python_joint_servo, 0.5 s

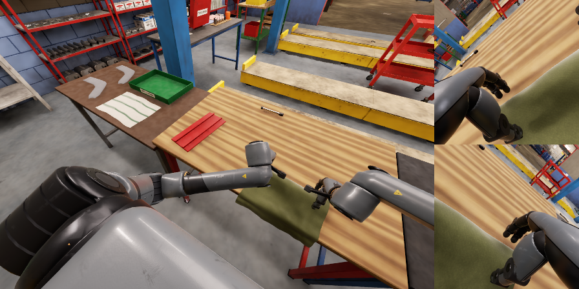R joints 61 67 -79 113 -142 60 -98, 514 -159 41, -1 0 -100, 100 -9 -1, 66, tips 17 6 124, 27 88 125, 6 88 124, -16 88 121. L joints 19 27 -46 111 4 -78 52, 530 61 42, -1 0 -100, -100 9 1, 66, tips 17 -6 123, 27 -88 125, 6 -88 124, -13 -40 67. Torso joints 750. Base. Camera 116 40 621, 55 34 -76, 52 -85 0
right.servo_j([1.063, 1.170, -1.387, 1.964, -2.474, 1.051, -1.718])
right.gripper.move(0.066)
right.move_thumb(0.017, 0.006, 0.124)
right.move_index(0.027, 0.088, 0.125)
right.move_middle(0.006, 0.088, 0.124)
right.move_ring(-0.016, 0.088, 0.121)
left.servo_j([0.327, 0.469, -0.811, 1.932, 0.073, -1.368, 0.908])
left.gripper.move(0.066)
left.move_thumb(0.017, -0.006, 0.123)
left.move_index(0.027, -0.088, 0.125)
left.move_middle(0.006, -0.088, 0.124)
left.move_ring(-0.013, -0.040, 0.067)
torso.move(0.750)
base.move(0.000, 0.000, 0.000)

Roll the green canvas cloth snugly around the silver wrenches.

right.servo_j([1.040, 1.154, -1.397, 1.953, -2.528, 1.038, -1.691])
right.move_ring(-0.016, 0.087, 0.121)
left.servo_j([0.303, 0.475, -0.825, 1.910, 0.037, -1.311, 0.924])
